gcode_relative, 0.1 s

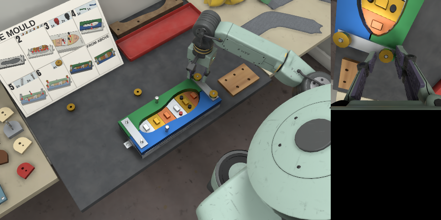R 618 -211 91, 0 0 -100, 93 36 0, 40. Base. Camera 143 312 1038, 39 -31 -87, -60 -80 2

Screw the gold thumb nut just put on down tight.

G91 G1 X-0.2 Y-0.2 Z0.5 A-0.1 B-0.1 C13.0 S40.0
